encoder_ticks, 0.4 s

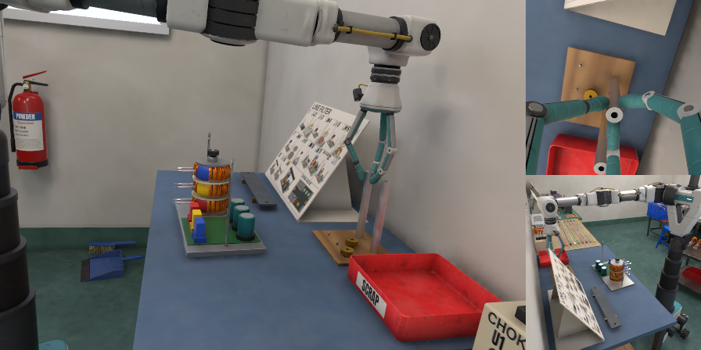R joints 86 30 -77 25 -102 90 -150, 735 -366 155, 0 0 -100, 82 -57 0, 13, tips 0 -11 200, 12 7 200, -12 7 200. Torso joints 411. Base. Camera 97 -971 373, 50 82 -27, 86 -50 9
3021,2385,1173,2334,892,3072,342,13,0,-11,200,12,7,200,-12,7,200,411,0,0,2048

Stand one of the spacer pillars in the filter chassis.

3077,2399,1170,2376,895,3135,352,14,0,8,191,-13,-7,188,14,-8,187,411,0,0,2048
